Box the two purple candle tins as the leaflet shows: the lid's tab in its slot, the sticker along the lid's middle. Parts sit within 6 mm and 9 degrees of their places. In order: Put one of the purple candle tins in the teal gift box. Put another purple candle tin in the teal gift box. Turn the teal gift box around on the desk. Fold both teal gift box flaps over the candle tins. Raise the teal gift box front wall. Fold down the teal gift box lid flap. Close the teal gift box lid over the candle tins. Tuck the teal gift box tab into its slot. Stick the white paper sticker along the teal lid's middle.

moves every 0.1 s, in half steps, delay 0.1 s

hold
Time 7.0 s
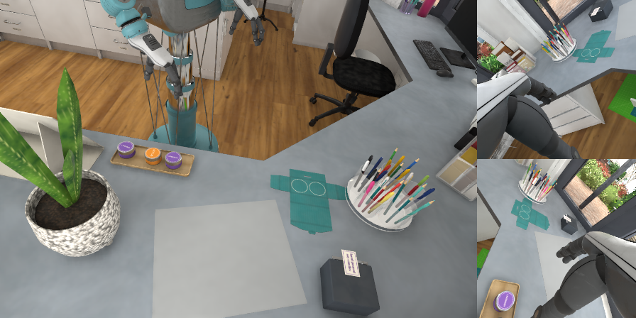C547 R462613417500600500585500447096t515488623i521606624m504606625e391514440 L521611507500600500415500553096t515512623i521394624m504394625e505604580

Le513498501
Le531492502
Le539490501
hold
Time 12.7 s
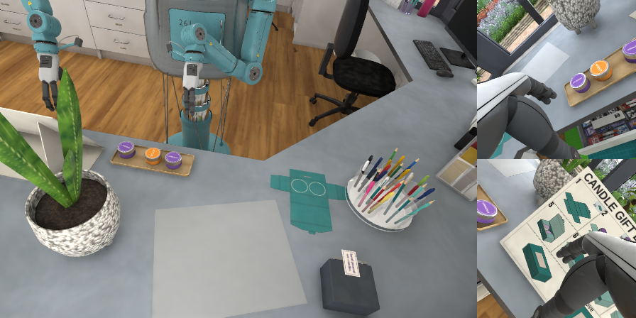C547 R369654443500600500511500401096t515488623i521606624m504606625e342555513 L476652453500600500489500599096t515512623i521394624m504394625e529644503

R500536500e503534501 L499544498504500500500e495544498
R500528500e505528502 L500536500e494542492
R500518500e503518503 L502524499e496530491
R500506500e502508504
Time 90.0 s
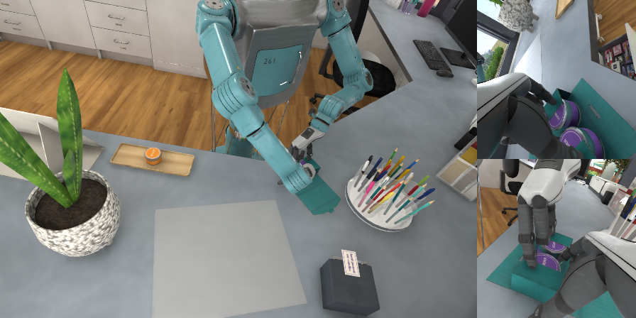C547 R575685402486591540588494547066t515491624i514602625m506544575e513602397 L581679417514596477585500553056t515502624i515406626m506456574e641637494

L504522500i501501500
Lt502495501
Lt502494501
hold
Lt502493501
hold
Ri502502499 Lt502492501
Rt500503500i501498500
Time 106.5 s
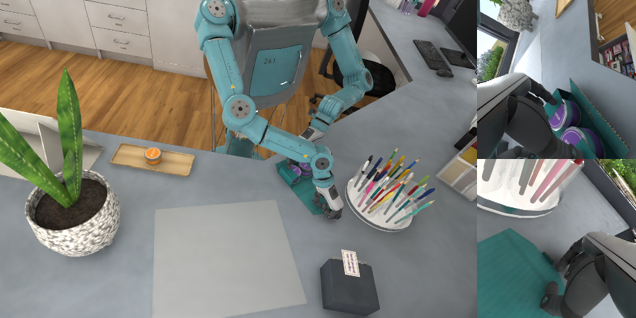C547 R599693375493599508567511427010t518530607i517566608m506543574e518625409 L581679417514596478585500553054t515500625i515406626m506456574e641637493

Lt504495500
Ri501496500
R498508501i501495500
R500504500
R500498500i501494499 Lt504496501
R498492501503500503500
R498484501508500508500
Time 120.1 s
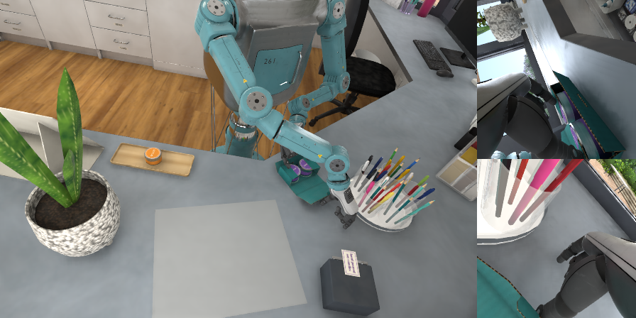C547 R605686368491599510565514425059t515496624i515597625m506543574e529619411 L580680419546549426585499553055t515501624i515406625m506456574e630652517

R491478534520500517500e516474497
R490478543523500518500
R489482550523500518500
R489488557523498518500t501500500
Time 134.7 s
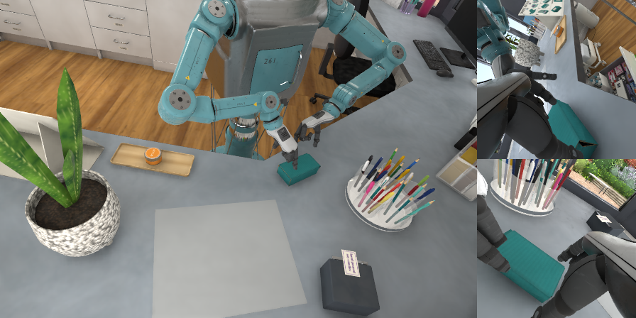C547 R563672414520597514557500418069t515488623i515601625m506543574e471617402 L588672432494594466592518535055t515501624i515406625m506456574e664610502

R456534495506508489500 L526520448533486521500
R485546500 L515536463523490514500
R501542502 L506540482512494508500
R504530500 L500530496
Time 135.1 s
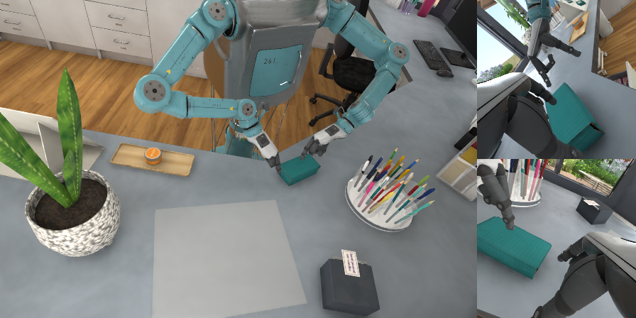C547 R553679413529594517552499414069t515488623i515601625m506543574e457616408 L593676422483598488585521549055t515501624i515406625m506456574e660610493

R504514498 L498516501
hold
hold
R500500500
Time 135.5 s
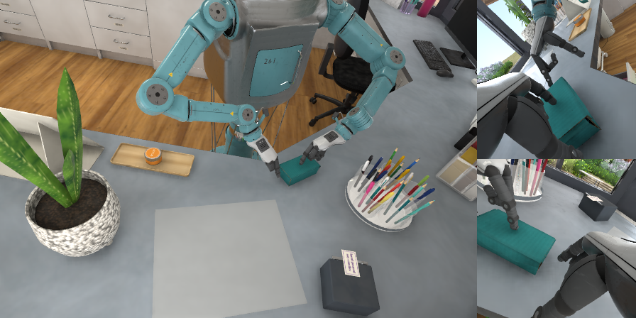C547 R554683413529594517552500414069t515488623i515601625m506543574e458618409 L593680422482598489584521550055t515501624i515406625m506456574e659613493

R501500502
R509500505 L494500496
R517500508 L487502490
R517502510 L485502489
R515502509 L485502491
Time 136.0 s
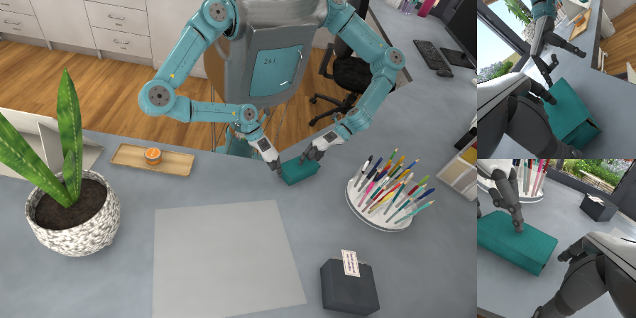C547 R556683414529594517552500414069t515488623i515601625m506543574e460619409 L592680421482598489584521550055t515501624i515406625m506456574e658613492

R511502506 L488500492
R509502505 L489500494
R506502504 L492500497
R503500503i500505499 L497502497
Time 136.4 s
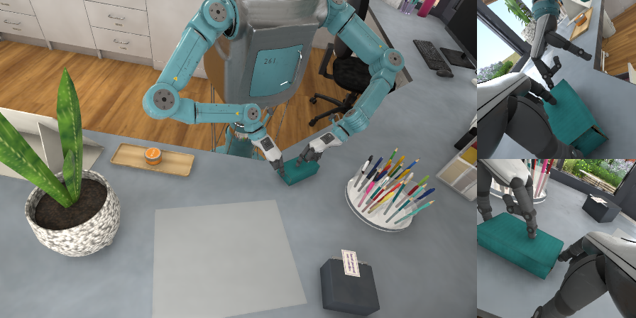C547 R558683415529594517552500414069t515488623i515601625m506543574e462621408 L589681419482598489584521550055t515501624i515406625m506456574e656613489

R499498498i500506498 L503500501
R493496494502500499500i501506498 L509498505
R485494489i501503499e486482497 L517496510
R477488488i501500500e480476498 L523490514
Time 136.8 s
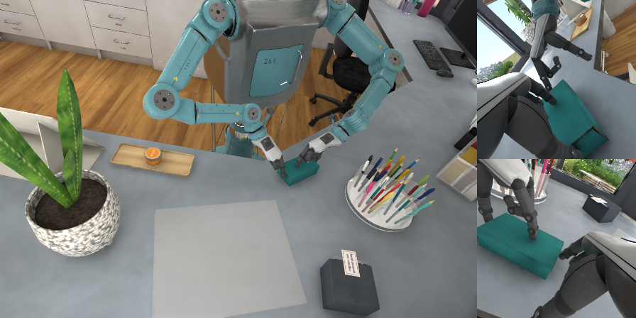C547 R558683415529594517551500414072t515488623i515607623m506543574e462621408 L590681419482598489584521550055t515501624i515406625m506456574e657613490

R476472489i500498501e475472498 L523472512
R481454491e477468497 L519452509
R489440494e482466494 L512440508
R494438496e490468491 L505438507
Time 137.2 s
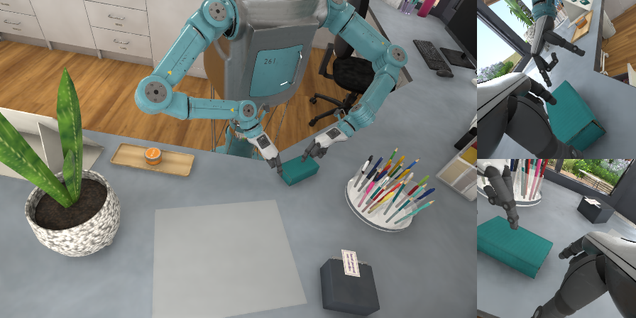C547 R553677413530594518551500414072t515488623i516606624m506543574e457615408 L594675422482598489584521550055t515501624i515406625m506456574e661610494

R497460499 L502460504
hold
hold
hold
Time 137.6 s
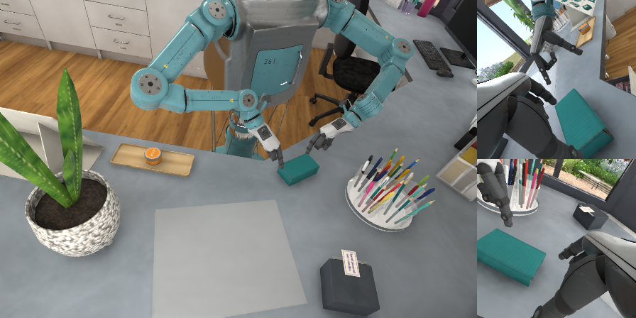C547 R553669412530594518551500414072t515488623i515605624m506543574e455611406 L595666422482598489584521550055t515501624i515406625m506456574e663605495

hold
Lt501501500i500498500
Lt501504500i500495500
Lt500508499i500491499
Lt500509499i500492499
Lt500507499i500495499
hold
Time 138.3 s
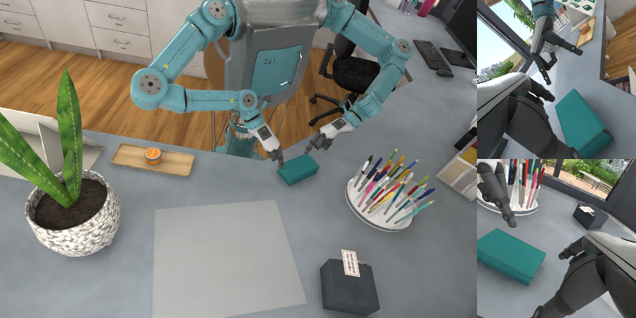C547 R553669412529594518551500414072t515488623i515605624m506543574e456611406 L595666422482598489584521550067t515509624i515396624m506456574e663605495

hold
hold
B500500499
B500500493
B500500480
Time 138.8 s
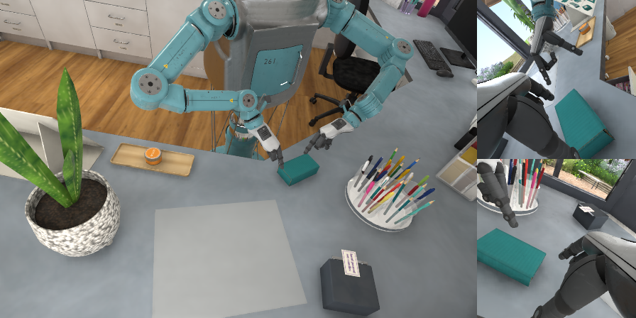C547 R552669412530594518551500414072t515488623i515605624m506543574e455611407 L595666422482598489584521549071t515512623i515395624m506456574e663605495

B500500466
B500500453
B500500443
B500500436
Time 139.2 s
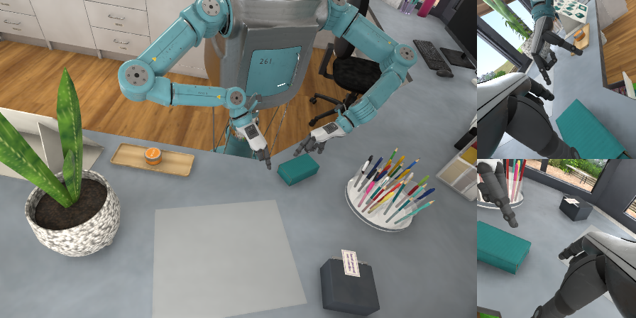C547 R540669411531594514541500409072t515488623i515605624m506543574e445611415 L583666416481598491590521539071t515512623i515395624m506456574e660605482

B500500431
B500500429
B500500429
B500500433
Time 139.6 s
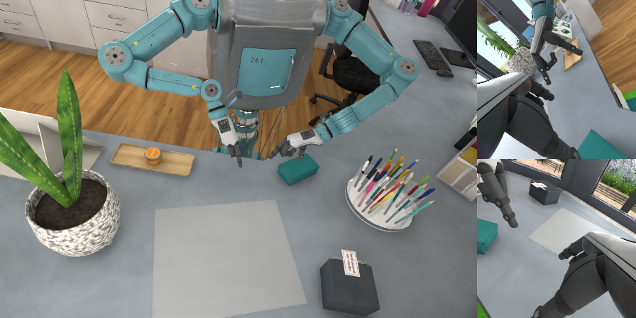C547 R518669412534594507520500402072t515488623i515605624m506543574e427611436 L562666408479598496596521519071t515512623i515395624m506456574e651605457

B500500440
R500500500 B500500450
B500500461
B500500473
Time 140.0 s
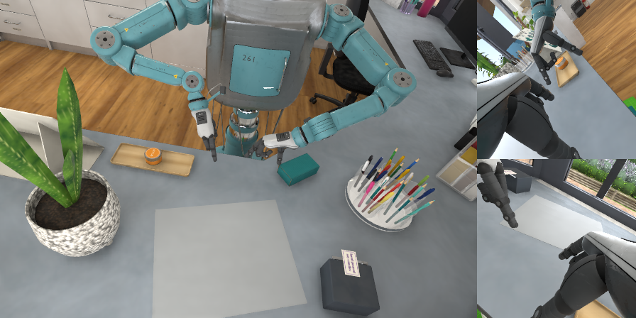C547 R501669417535594501503500400072t515488623i515605624m506543574e415611458 L543666405479598499598521502071t515512623i515395624m506456574e639605436

B500500487
hold
hold
L516498487495490504500t500496501i500508501 B500500500
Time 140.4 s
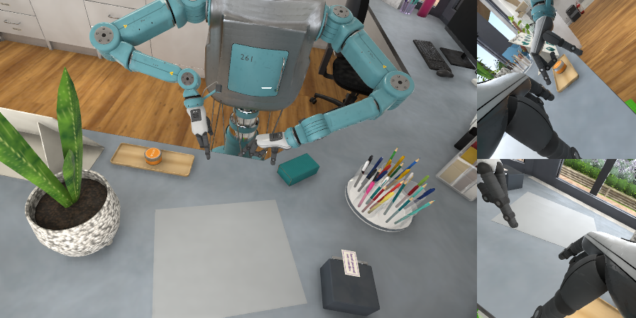C547 R498669418534594500499500400072t515488623i515605624m506543574e412611464 L539666405479598500598521498071t515512623i515395624m506456574e635605431

L533496471490478507500t500491502i500514502
L553494456484466509500t500488501i500515501
L564492447479458513500t500487500i500513500
L568490445478456516500t500490500i500511500
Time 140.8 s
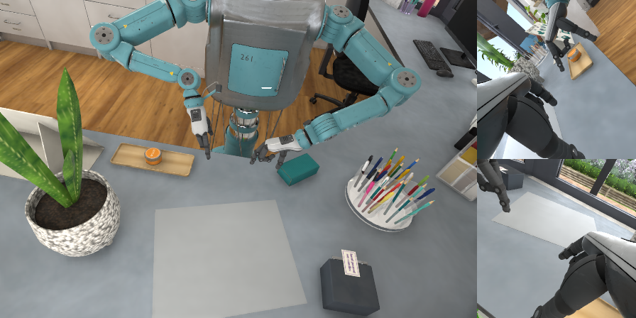C547 R498669418534594500499500400072t515488623i515605624m506543574e412611464 L547665397475596487595527515053t515501625i515410626m506456574e641604435

L565490448478456516500t500489500i500512500
L564490447478456514500t500488500i500512500
L569490442478454514500t500490500i500510500
L570490440478452514500t500490500
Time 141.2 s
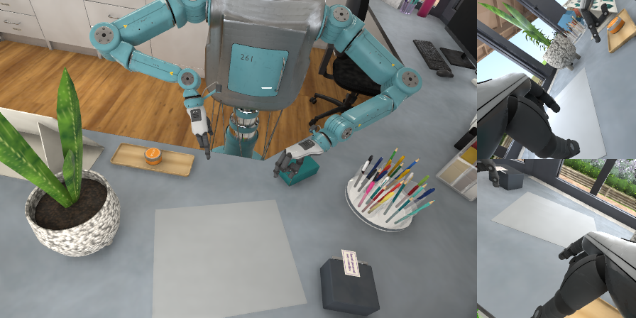C547 R498669418534594500499500400072t515488623i515605624m506543574e412611464 L561663385473589464583541538031t515487625i515425626m506456574e651609447

L569492438476452515500t500491500i500503500
L568494436475452513500t500497499i500507499
L568494434477452512500i500501500
L565490438478452514500t500499500i500501500
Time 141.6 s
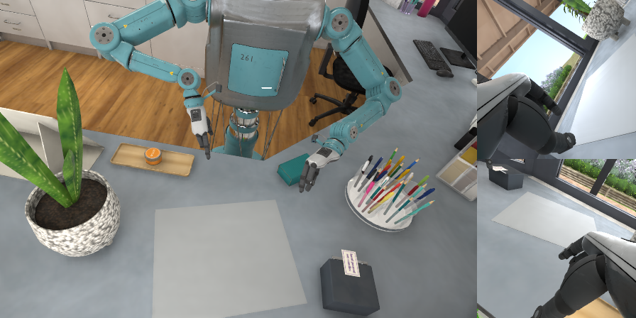C547 R498669418534594500499500400072t515488623i515605624m506543574e412611464 L576660371480579442562556555020t515479624i515432625m506456574e651626463

L566490439476450515500t501489499i501508498m500500498
L567490439476450515500t500499500i500499500m499500500
L568490436478450514500t499500500m500500501
L566490435478452514500t499503501i499494501m500500501
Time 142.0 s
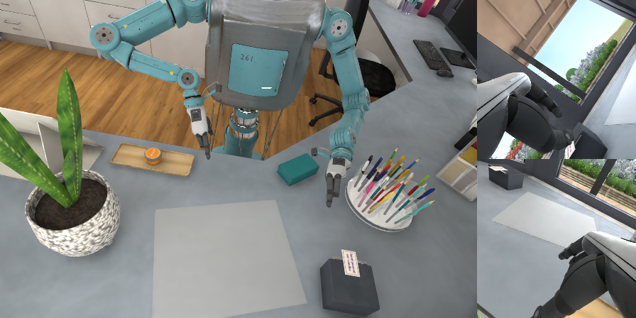C547 R498669418534594500499500400072t515488623i515605624m506543574e412611464 L588657360493568427538570561013t516474624i516435624m506456573e637645472

L564494436478452514500
L550496448482460510500
L531500465488472507500
L514500483493484505500
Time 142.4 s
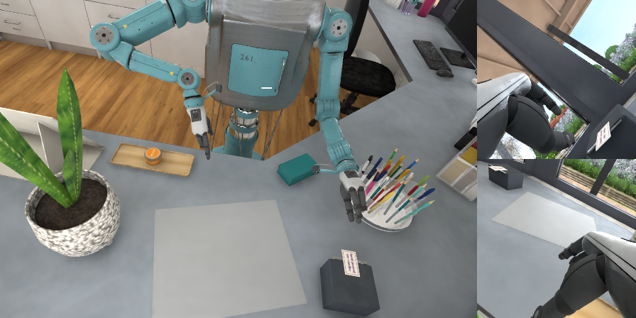C547 R498669418534594500499500400072t515488623i515605624m506543574e412611464 L604655346514555418510582557019t515477625i515430625m506456574e610656471

hold
hold
hold
hold
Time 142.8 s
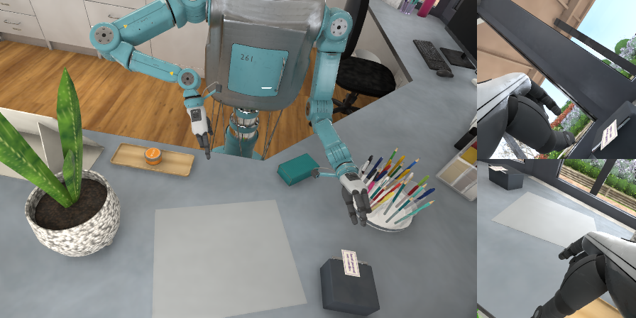C547 R498669418534594500499500400072t515488623i515605624m506543574e412611464 L605655345517554418506583556019t515477625i515430625m506456574e602657469

hold
L497500499
hold
hold
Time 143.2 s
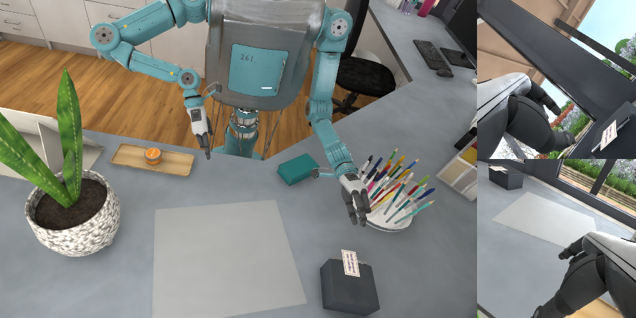C547 R498669418534594500499500400072t515488623i515605624m506543574e412611464 L605655344517554418506583556019t515477625i515430625m506456574e601657469

hold
L498516496
L498536490500502500500
L498554486500504500500
L497564484500504500500
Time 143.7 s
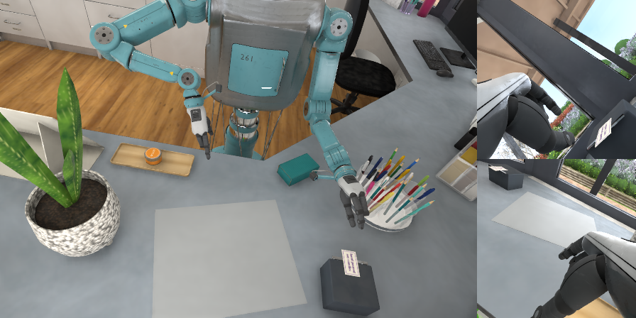C547 R498669418534594500499500400072t515488623i515605624m506543574e412611464 L604659343516554417506583556019t515477625i515430625m506456574e599656468

L498560479
L495546478500502500500
L495530483
L497516488
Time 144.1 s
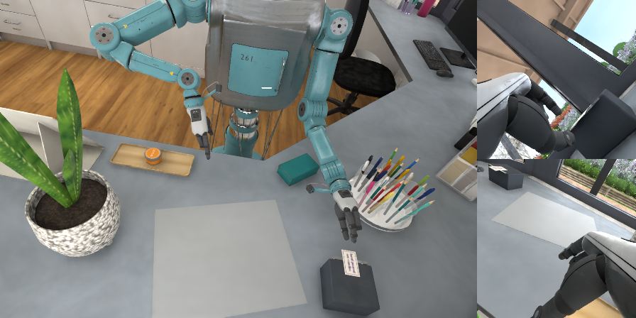C547 R498669418534594500499500400072t515488623i515605624m506543574e412611464 L604671339514554417507583555019t515477625i515430625m506456574e593654463

L499506494
hold
hold
L500500500
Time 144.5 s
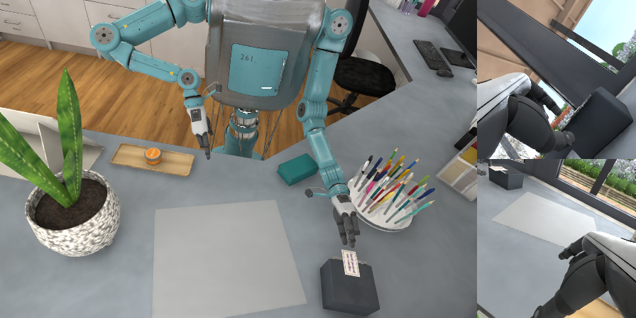C547 R498669418534594500499500400072t515488623i515605624m506543574e412611464 L603673338514554417508583555019t515477625i515430625m506456574e592653460

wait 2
L499498492
L497498482e505492481
L495496472e505486470
L495498467e502480464
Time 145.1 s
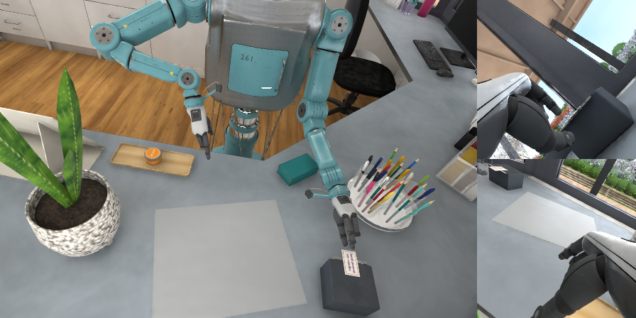C547 R498669418534594500499500400072t515488623i515605624m506543574e412611464 L603672336514554417507583555019t515477625i515430625m506456574e592653459

L496496471e501482467
L498498479e501488478
L500500489e502494488
hold
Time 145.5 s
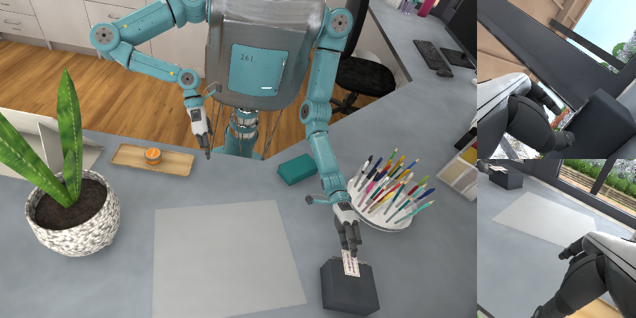C547 R498669418534594500499500400072t515488623i515605624m506543574e412611464 L602672330514554417507583555019t515477625i515430625m506456574e593649452

hold
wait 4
L503500501
hold
hold
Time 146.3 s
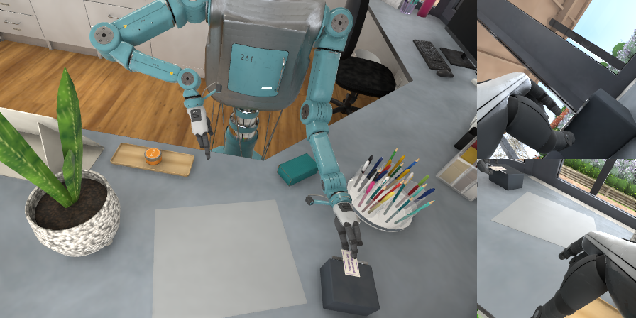C547 R498669418534594500499500400072t515488623i515605624m506543574e412611464 L602672330514554417508583555019t515477625i515430625m506456574e593649452

hold
Lt500493500i500505500
hold
Lt500493500i500505500
Lt500494500i500505500
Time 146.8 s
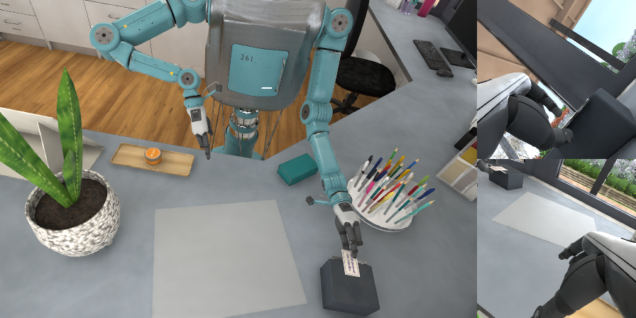C547 R498669418534594500499500400072t515488623i515605624m506543574e412611464 L603672330514554417508583555011t515471625i515434625m506457574e593649452

Lt500495500i500505500
Lt500495500i500505500
Lt500494500i501506500
Lt500494500i501506500
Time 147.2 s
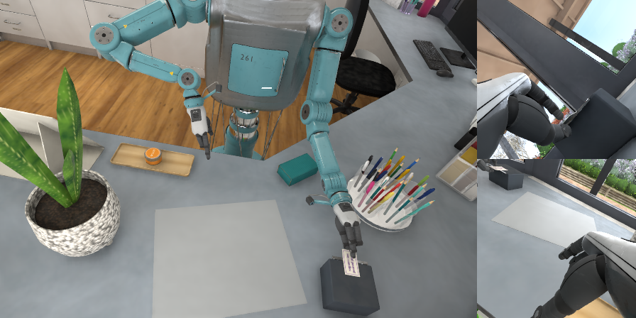C547 R498669418534594500499500400072t515488623i515605624m506543574e412611464 L603672330514554417508583555002t515465625i515439626m506457574e593649452

Lt500494500i501506500
Lt500495500i500506500
Lt500497499
Lt501494498i501505498m500500499
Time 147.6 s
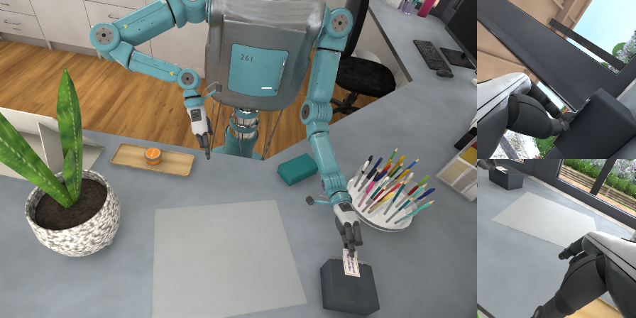C547 R498669418534594500499500400072t515488623i515605624m506543574e412611464 L603672330514554417508583555000t515459625i516445626m506457574e593649452

Lt501490496i502509496m500500497
Lt501487495i502511495
Lt501489496m500500497
R504500500500498500500 L498496501i502512495m500500497
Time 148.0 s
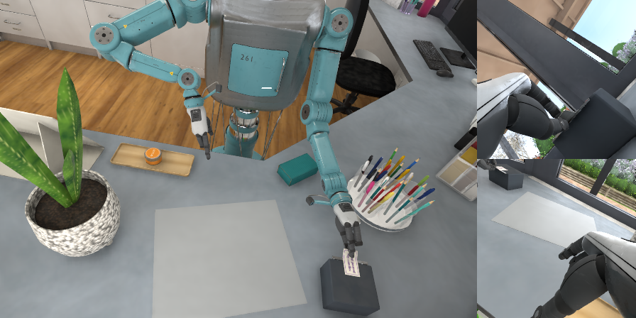C547 R498669418534594500499500400072t515488623i515605624m506543574e412611464 L603672330514554417507583555000t515457624i516445626m506456571e593649452

R514498498499496498500 L498490501m500500497
R526498495501492497500 L498480501m500500497
R535498496501490497500 L499468503m500500497
R542500495501488497500 L502452506m500500497
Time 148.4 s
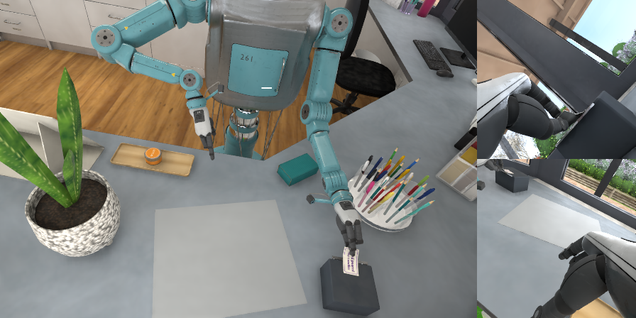C547 R502668418535593502503501400072t515488623i515605624m506543574e413612462 L602669330514554417508583555000t515457624i517446625m506456568e593649452

R543500495500486496500 L505436513499500498500m500500497
R543498493500486496500 L505428526499502498500
R543498493500488496500 L502432545502506499500m500499498
R543498493500488496500e524502470 L495450565504514500500
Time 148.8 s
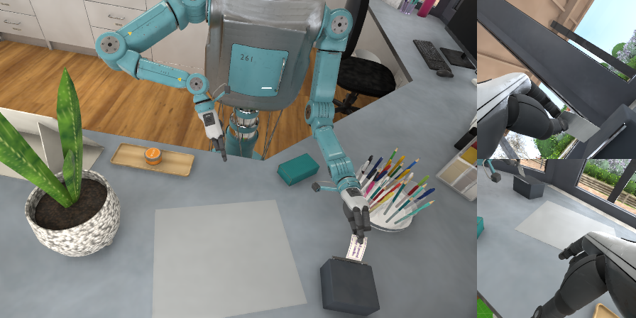C547 R511668417538592505513501401072t515488623i515605624m506543574e418614457 L603655334514554417509583555000t515457624i517447625m506456565e598652458

R543498493500486496500 L487474586506522499500
R543498493501486497500 L482492597508526499500
R543498495503488497500 L481498599508526499500
R543498495502488495500 L481498597508526499500
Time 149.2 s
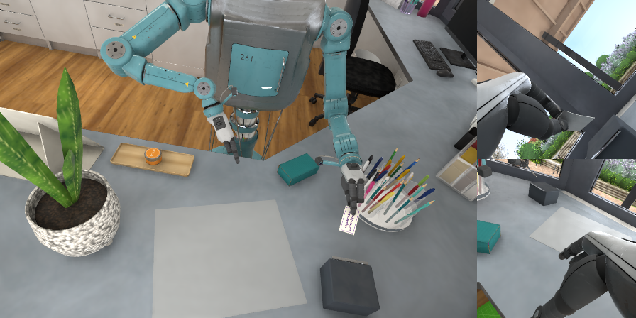C547 R520668416539591510522501403072t515488623i515605624m506543574e423615451 L600650352502558419518580558000t515457624i517447625m506455564e618654472

R543500495500488496500 L481498599507526497500
R543500495500488496500 L480496600507528497500
R543500493500488496500 L479496598508528499500
R543498493500486496500 L481496597508526499500
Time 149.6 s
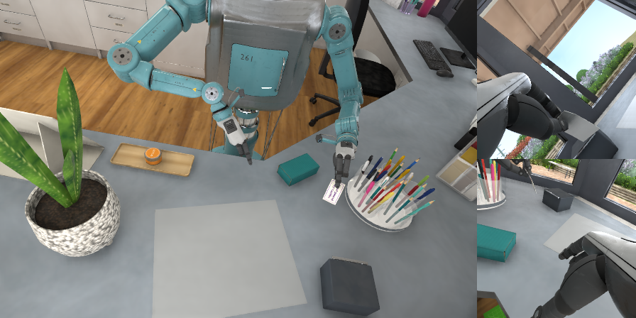C547 R528668415541590514530501405072t515488623i515605624m506543574e429617446 L595650371490563423529576558000t515457624i517447625m506455564e636648488

R542498495501486497500 L482496597508526499500
R542498495500488496500e530494474 L483500592508526499500
R542498495500488496500 L482508586508526499500
R542498495500488496500 L481518573508524499500
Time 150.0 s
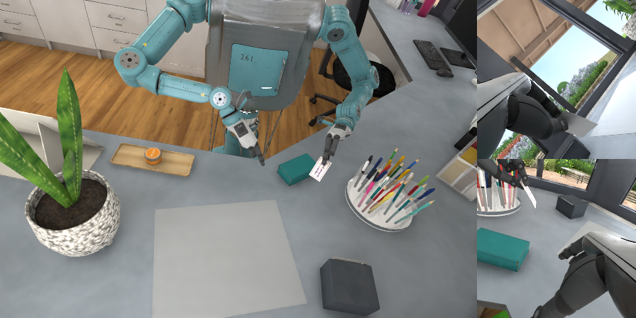C547 R539668414542589519540501408072t515488623i515605624m506543574e436617441 L589650395475568432542571556000t515457624i517447625m506455564e650636500

R543500495501488497500 L480528561506522498500
R543500493501488497500 L481538552506522498500
R544498492500486496500 L480542545506520499500
R538500492500488496500 L485538537506516499500
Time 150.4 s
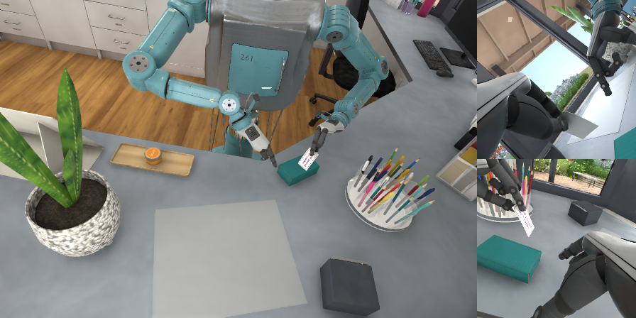C547 R548667413542588524549500413072t515488623i515605624m506543574e443616436 L584657408465572440552568552000t515457624i517447625m506455564e657627505

R529500496501492497500 L489530526504512498500
R516498497501496497500 L492518517502508499500
Lt502490496i501510496m500500499
R502500499
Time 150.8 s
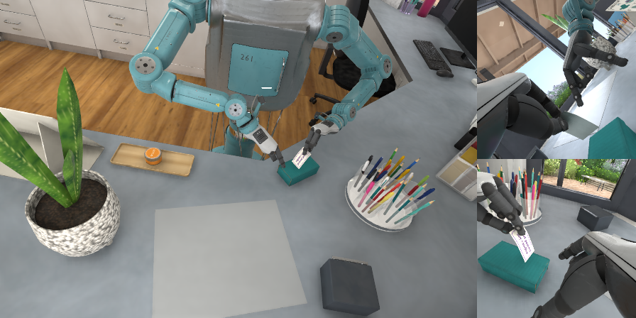C547 R553667412542587527553500415072t515488623i515605624m506543574e448615433 L582663414461573444556567549000t515457624i517447625m506455564e658625505

hold
hold
L496512502500502500500
L491522504
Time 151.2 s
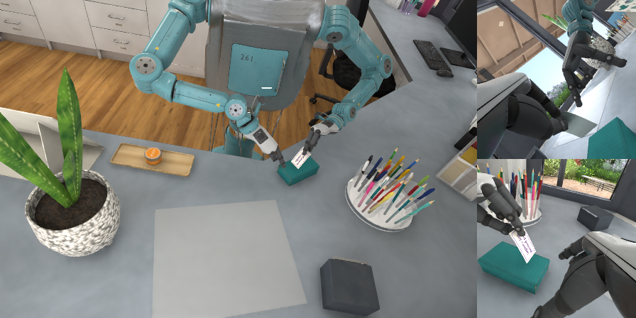C547 R553667412543586527553500415072t515488623i515605624m506543574e448616433 L582663414461574445556567549000t515457624i516447625m506455563e658624505

R501502502 L494524502
R504504505 L502520504
R509504507 L509516507
R515506509 L515516509
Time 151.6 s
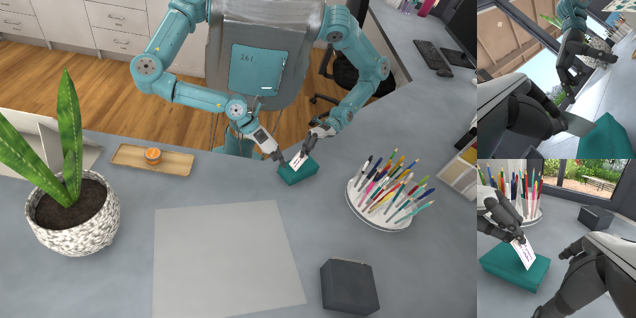C547 R554668413543586527553500415072t515488623i515605624m506543574e449616433 L581667414461574445556567549000t515457624i516447625m506455563e657627505

R521510513 L519520509
R524514516 L520522511
R526514515 L518522512
R527514517e525512498 L515522509
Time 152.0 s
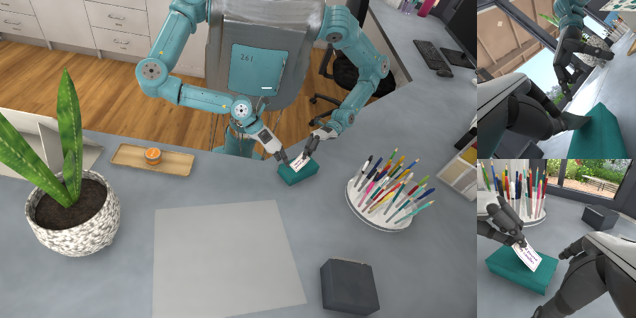C547 R558670415543586527553500415072t515488623i515605624m506543574e452619433 L585672417461574445556567549000t515457624i516447625m506455563e657626507

R524514516e523510499 L511522506
R521510513e520512500 L507520506
R515508511 L504514505502500499500
R514508507 L501508502
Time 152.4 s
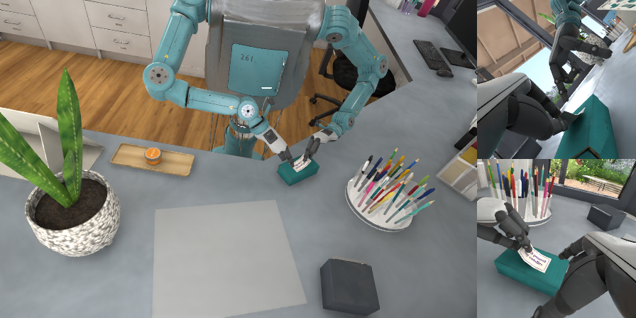C547 R563672418543587527553500415072t515488623i515605624m506543574e457622433 L587676418461574445556567549000t515457624i516447625m506455563e656626509

R523514512 Lt503489497i502510497
R532522519
R527524517
R515520509
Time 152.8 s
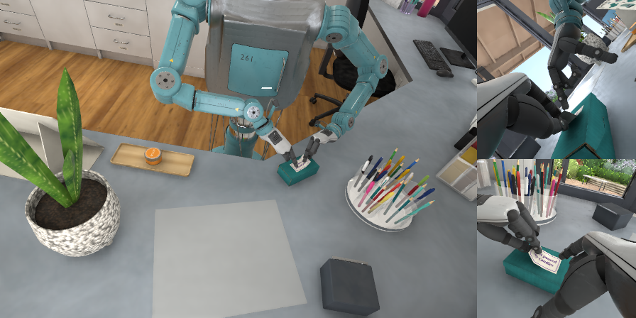C547 R569676422543586527553500415072t515488623i515605624m506543574e461626435 L587677418461574445556566549000t515457624i517446626m506455563e656626508

R506512504
hold
R500500500
hold
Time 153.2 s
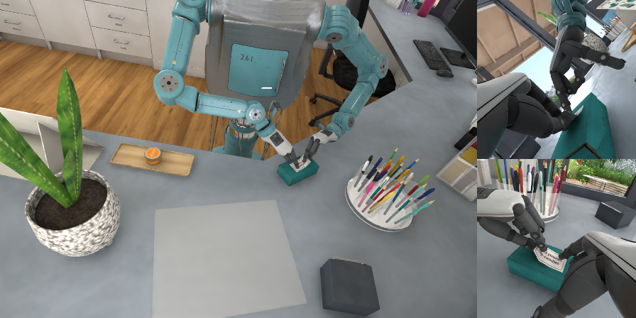C547 R570678422543586527553500415072t515488623i515605624m506543574e463628436 L587677418461574445556566549000t515456624i517446626m506455563e656626508

hold
hold
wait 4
R500504500
R500508500
